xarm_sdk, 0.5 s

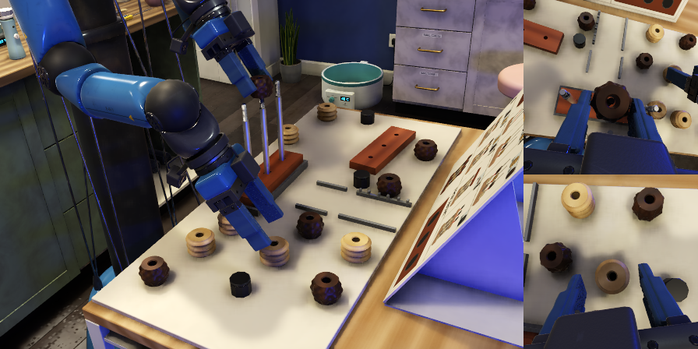R 638 -161 71, 47 27 -84, 50 -87 0, 62. L 472 -10 211, 60 10 -80, 26 -96 7, 44. Base. Camera 1149 -620 559, -64 58 -50, 70 71 -7
right.set_servo_cartesian([637.9, -161.3, 71.1, 179.9, -32.9, 30.0])
right.set_gripper_position(558)
left.set_servo_cartesian([472.2, -10.2, 211.5, 175.0, -37.0, 18.0])
left.set_gripper_position(395)
base.move(0.0, 0.0, 0.0)

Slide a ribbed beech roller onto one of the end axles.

right.set_servo_cartesian([637.7, -161.1, 71.3, 179.9, -32.9, 30.0])
left.set_servo_cartesian([470.3, -8.3, 199.9, 175.0, -37.0, 18.0])
left.set_gripper_position(306)
